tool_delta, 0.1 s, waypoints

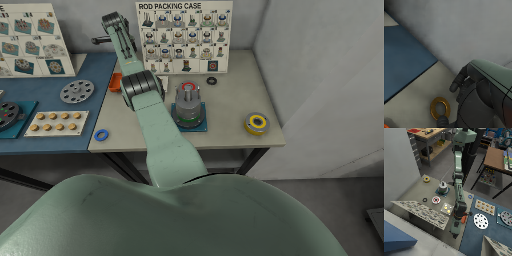R -327 545 759, 0 100 0, -21 0 98, 35, tips 20 19 135, 21 93 136, 8 53 90, -13 48 80. Base. Head 34 58. Camera 581, 0 85 53, 100 0 0

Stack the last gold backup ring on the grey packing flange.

R500500503499499500499t500500500i500500500m500500500r500500500 B500500499 E499500
